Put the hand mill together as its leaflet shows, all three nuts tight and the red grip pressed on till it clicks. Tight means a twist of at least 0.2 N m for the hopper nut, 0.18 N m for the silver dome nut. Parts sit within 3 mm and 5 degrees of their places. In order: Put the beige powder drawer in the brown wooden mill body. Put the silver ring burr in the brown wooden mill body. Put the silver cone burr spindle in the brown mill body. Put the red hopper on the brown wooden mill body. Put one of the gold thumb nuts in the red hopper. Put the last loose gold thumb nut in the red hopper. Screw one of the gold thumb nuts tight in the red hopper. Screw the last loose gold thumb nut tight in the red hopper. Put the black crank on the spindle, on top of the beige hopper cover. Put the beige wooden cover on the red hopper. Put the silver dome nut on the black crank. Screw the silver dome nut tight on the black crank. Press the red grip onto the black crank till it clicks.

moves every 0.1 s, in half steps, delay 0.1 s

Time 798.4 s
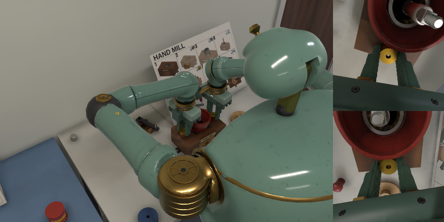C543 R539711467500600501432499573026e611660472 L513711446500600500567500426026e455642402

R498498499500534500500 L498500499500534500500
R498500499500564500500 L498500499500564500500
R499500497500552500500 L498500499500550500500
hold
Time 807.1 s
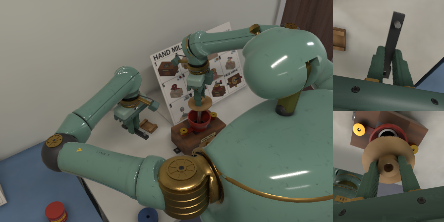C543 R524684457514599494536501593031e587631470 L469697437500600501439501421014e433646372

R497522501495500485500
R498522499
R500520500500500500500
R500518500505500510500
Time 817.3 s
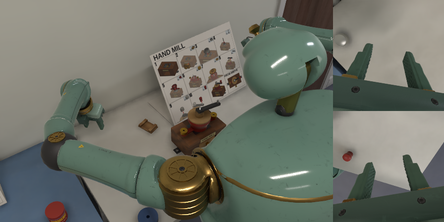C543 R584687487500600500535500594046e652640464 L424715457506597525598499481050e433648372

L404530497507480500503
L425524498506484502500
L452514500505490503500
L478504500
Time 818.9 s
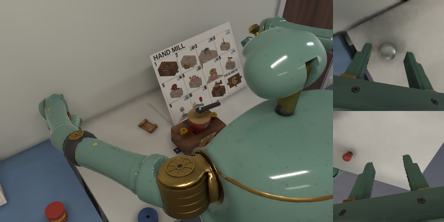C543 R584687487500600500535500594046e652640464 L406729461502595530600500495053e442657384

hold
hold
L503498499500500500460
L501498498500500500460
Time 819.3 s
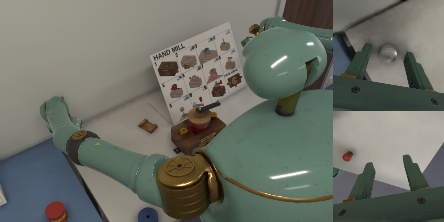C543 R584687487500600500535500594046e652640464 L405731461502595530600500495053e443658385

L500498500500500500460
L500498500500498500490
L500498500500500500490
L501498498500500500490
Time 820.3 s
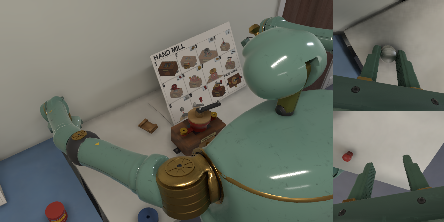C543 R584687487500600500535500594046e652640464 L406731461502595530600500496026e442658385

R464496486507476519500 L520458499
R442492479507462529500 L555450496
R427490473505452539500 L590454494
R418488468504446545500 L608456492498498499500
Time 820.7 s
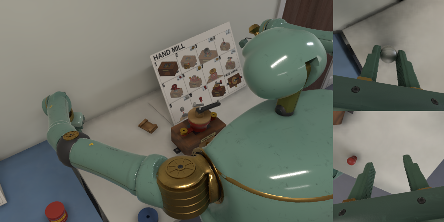C543 R577686485488599502520500598046e653642464 L411724461501595530600501496026e437652379

R418488465500446548500 L613456492
R418486465495446547500 L613458492499498497500
R419486464491446547500 L611458494e494466494
R421488460487444546500 L610458496
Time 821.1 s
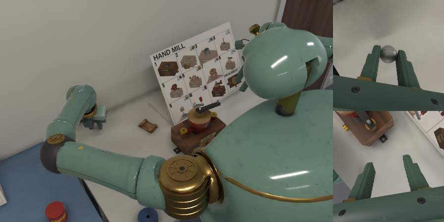C543 R558684477455588489477501597046e650651464 L436714459500595531600501498026e432644370

R425490461483448544497 L610456496498500499500
R443500470484460532500 L611458494498498499500
R463510480490474520500 L611458494
R483510489495488511500 L610456496
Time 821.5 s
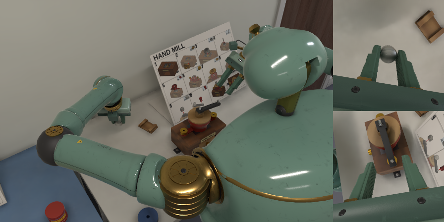C543 R545683471442573464448500585043e643658466 L456706458500595531600500498026e433639372

R494504494 L612456497
R501500498500500500500 L613456495500498500500
L610456496e534456551
L609456495
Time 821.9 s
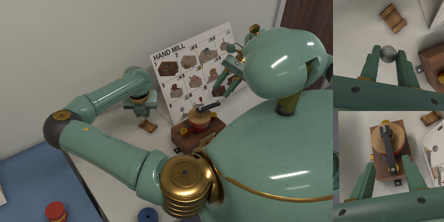C543 R543684470441570459443500582043e641661466 L479697457500595531600500499026e437633380

L609458495498500499500
L609458495498498499500
L610456496
L610456496
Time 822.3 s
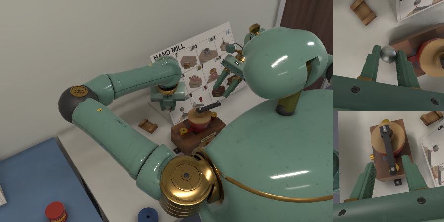C543 R543684470441570459443500582043e641661466 L504687455500595530600500501026e450621395

L606456495500500500500
L587464495
L563474496501498498500
L533486497
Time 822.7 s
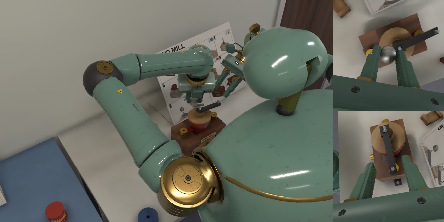C543 R543684470441570459443500582043e641661466 L523680455499595530600501501026e460614402

hold
hold
hold
R495512497 L501512510
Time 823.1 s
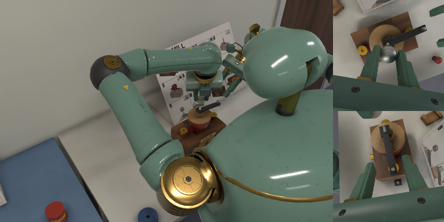C543 R543684470441570459443500582043e641661466 L527678454500595530600500502026e463612403

R488528492500498500495 L500526519
R482546488500496500500 L499540516
R477554487500496500500 L498542506
R480548487500496500500 L500534500
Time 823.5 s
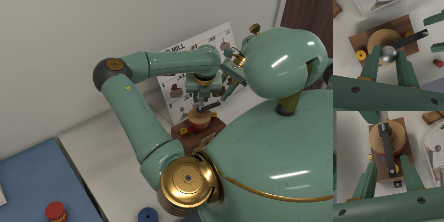C543 R541690469442570459442500581038e639664466 L527683457500595530600500502026e464616405

R485536490500498500479 L501522498
R492518495 L501516498
L501520498
R500500500 L500512500
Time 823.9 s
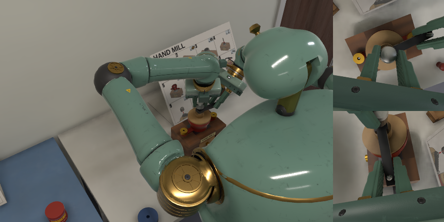C543 R537698466443570457441500580017e636668465 L527689457500595530600500502026e464619406

L499508497499500502500
hold
hold
hold
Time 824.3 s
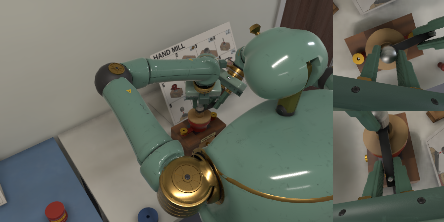C543 R537698466442570457441500580017e636668465 L527689457499595531600500502026e464620406

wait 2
L500508500498500499514
L500508500498500499508
hold
R501498498
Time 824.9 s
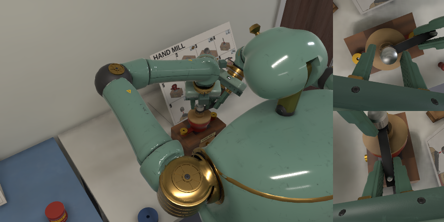C543 R537698467442570457441500580017e636668465 L527691457500595530600500502034e464620406

L499498497494500501500
L501500496483500501500
L502500497475500498500
L502500497472502499500
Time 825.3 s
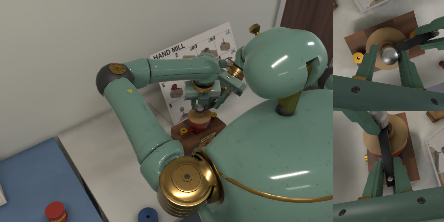C543 R537698467442570457441500580017e636668465 L527691457499597522600500502034e466620408

L501500496472502499500
L502500494472500499500
L501500496478476497500
L501500498489438498500
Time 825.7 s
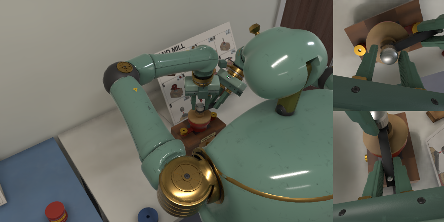C543 R537698467442570457441500580017e636668465 L527691456500600505600500501034e469621410

L501498498498408499500
L501496498500396500500
L501496498500396500500
L502498501500396500500
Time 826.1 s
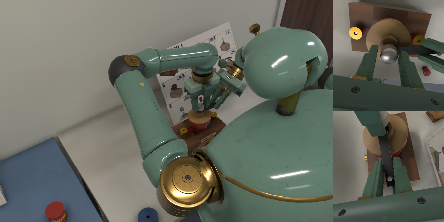C543 R537698466442570457441500580017e636668465 L527691456500600500577500563034e474613410

L500498500501396498500
L500498500501396498500
L501498498500420500500
L501498498500458500500
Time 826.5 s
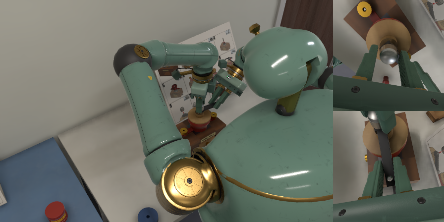C543 R537698467442570457441500580017e636668465 L527691456501600500522500597034e477607409

hold
hold
L500500500500502500466
hold
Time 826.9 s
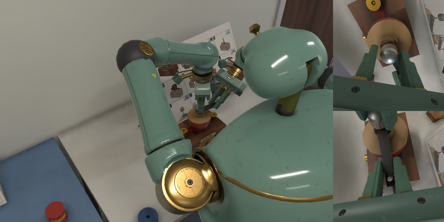C543 R537698467442570457441500580017e636668465 L527691456500600500504500600034e479605408

hold
hold
L501500498500526500500
L499500497500570500500
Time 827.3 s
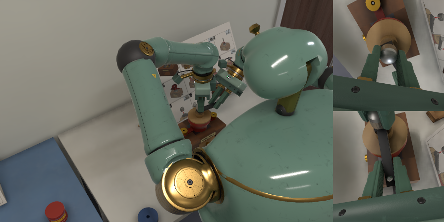C543 R537698467442570457441500580017e636668465 L527691456500600500506500600025e479606409

L499500497500602500500
L498500499500612500500
L498500499500614500500
L498502499500614500500
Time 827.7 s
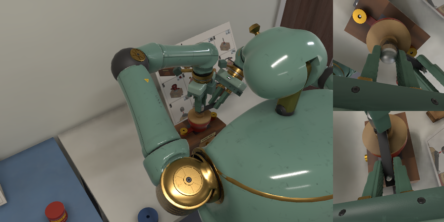C543 R537698467443570457441500580017e636668465 L527691456501600500562500578025e474612409

L501502498500614500500
L501502498502616501500
L500502500500616500500
L498502499500614500500
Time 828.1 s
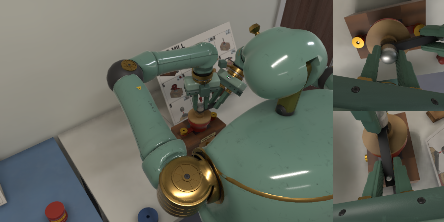C543 R537698467442570457441500580017e636668465 L527691456500600500600500507025e470621410

L499502497500614500500
L499502497500614500500
L501504498500614500500
L501504498500614500500
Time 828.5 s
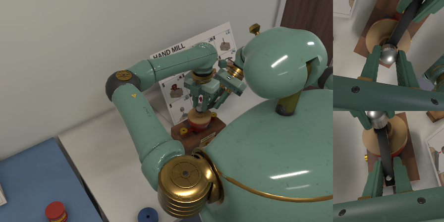C543 R537698467442570457441500580017e636668465 L527691456501600500565500424025e468632411

L501504498500616500500
L501504498500616500500
L501504498500614500500
L501504498500614500500
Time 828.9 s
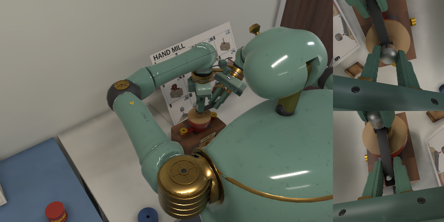C543 R537698467443570457441500580017e636668465 L527691456501600500498500400025e468638411

L501504498500614500500
L501504498500616500500e507548500
L501506498500616500500
L501506498500614500500
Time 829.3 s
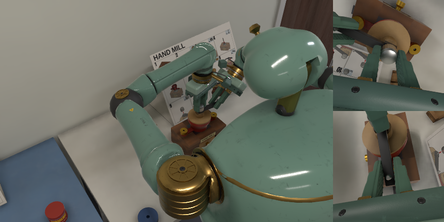C543 R537698466442570457441500580017e636668465 L527691456500600500425500434025e469646411

L501506498500614500500
L501506498500616500500e516544498
L501506498500616500500
L501506498498614499500e508522498
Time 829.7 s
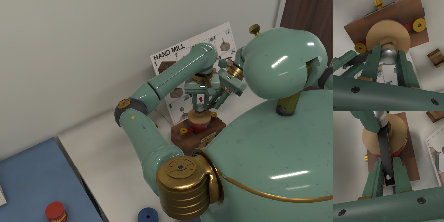C543 R537698466442570457441500580017e636668465 L527691456500600500401500511025e471654411

L502506497498564499514e497494501
L502504497500478500500
L501504498500412500505
L500498500500388500500
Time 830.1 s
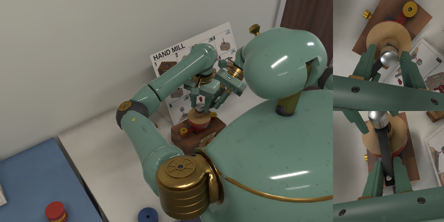C543 R537698467442570457441500580017e636668465 L527691456500600500409500541039e471652411

L500498500500384500500e490462501
L501496498500384500500
L501498498500384500500
L501498498500386500500
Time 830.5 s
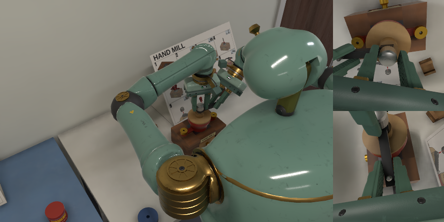C543 R537698467442570457441500580017e636668465 L527691456500600500409500459032e469643411

L500498500500386500500
L498496499500386500500e497464498
L498496499500386500500
L501498498500386500500
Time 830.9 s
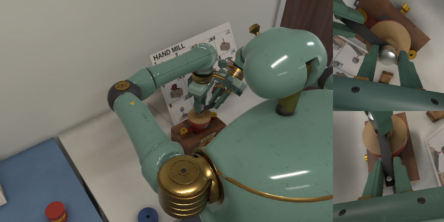C543 R537698467442570457441500580017e636668465 L527691456500600500459500409032e468637411

L501498498500386500500
L500498500500386500500
L500496500500386500500
L500496500500386500500
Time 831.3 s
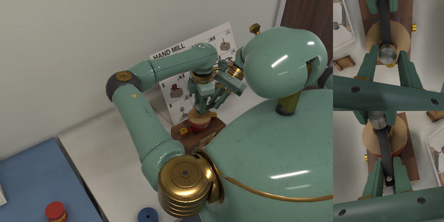C543 R537698467442570457441500580017e636668465 L527691456500600500549500413032e469626411

L503496499500386500500
L501498498500386500500
L501498498500386500500
L501498498501386498500
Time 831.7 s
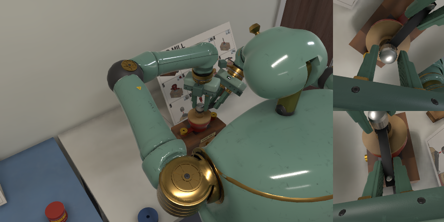C543 R537698467442570457441500580017e636668465 L527691456500600500597500477032e472617410

L502496501501386498500
L500496500500386500500
L501496498498386499500
L501498498498386499500
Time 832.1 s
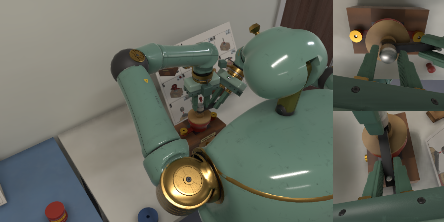C543 R537698467442570457441500580017e636668465 L527691456500600500583500556032e477609409

L503498499500386500500
L502498501501386498500
L500498500501410498500
L499498497500456500500
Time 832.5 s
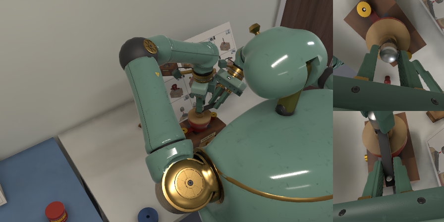C543 R537698467442570457441500580017e636668465 L527691456501600500515500599032e483601408

L501498498500488500500
hold
hold
L498500499500548500494
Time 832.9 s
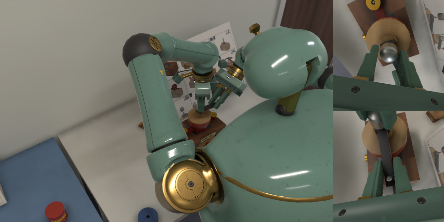C543 R537698467442570457441500580017e636668465 L527691456501600500504500600032e483601407

L498500499500594500487
L498500499502614501500
L498502499502614501500
L499502497502614501500e475536505
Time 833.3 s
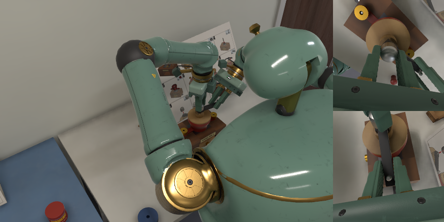C543 R537698467442570457441500580017e636668465 L527691456501600500554500584026e478606408

L498502499500614500500
L501502498499616502504
L500502500499614502500
L501502498500614500500
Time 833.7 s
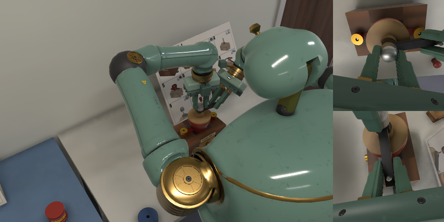C543 R537698467442570457441500580017e636668465 L527691456500600500599500517026e473615410

L498504499500614500500
L499504497500614500500
L501504498500614500500
L501504498500616500500
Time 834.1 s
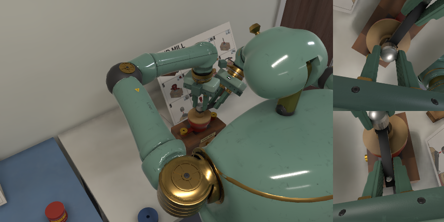C543 R537698466442570457441500580017e636668465 L527690456500600500573500431026e469626411

L501504498500616500500
L501504498500614500500
L501504498500614500500
L501504498500614500500
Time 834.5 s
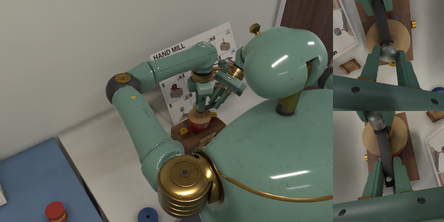C543 R537698466442570457441500580017e636668465 L527690456500600500498500400026e468634411

L501506498500616500500
L501506498500616500500
L501506498500614500500
L502506497500614500500
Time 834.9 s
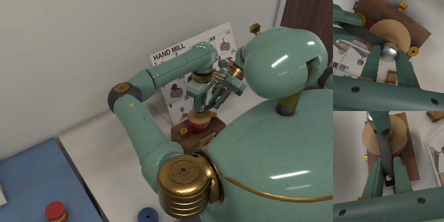C543 R537698466442570457441500580017e636668465 L527690456501600500432501427026e468640411

L502506497500616500500
L502506497500616500500e510548499
L502506497499616502500
L502506497497614501500
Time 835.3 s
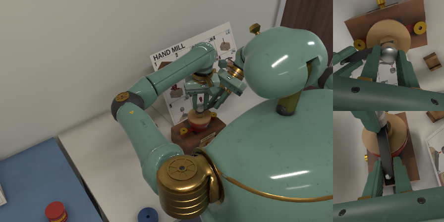C543 R537698466442570457441500580017e636668465 L527690456501600501401501511026e470651411

L499506497498600499515
L499506497500522500500e504518498
L501504498500438500500
L503498499500394500491
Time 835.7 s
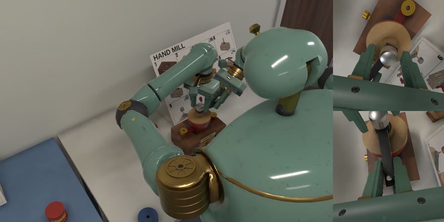C543 R537698467442570457441500580017e636668465 L527691456501600500416500555040e472655411

L501498498500386500500
L499498497500386500500e490464501
L500498500500386500500
L500498500500386500500
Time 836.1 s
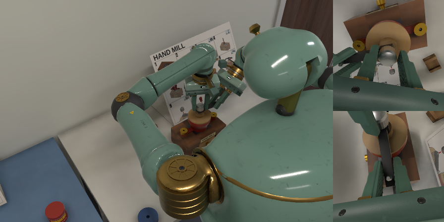C543 R537698467442570457441500580017e636668465 L527691456500600500402500479031e469647411

L501498498500384500500
L499498497500384500500
L500498500500386500500
L500496500500386500500
